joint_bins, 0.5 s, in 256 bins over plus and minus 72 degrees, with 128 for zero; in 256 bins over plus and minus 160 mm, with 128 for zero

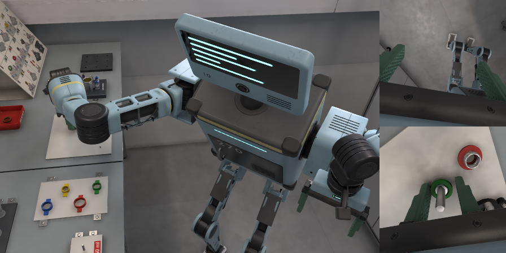R joints 124 17 93 104 87 85 125, 243 -656 24, -1 0 -100, -92 -40 1, 38. L joints 31 128 30 129 -43 86 -133, 318 292 244, 0 0 -100, 0 -100 0, 110. Torso joints 365. Base. Camera 909 260 951, -65 -38 -66, -53 85 3

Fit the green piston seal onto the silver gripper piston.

131 127 122 129 124 132 128 103 128 127 128 128 128 128 128 255 128 128 128 128
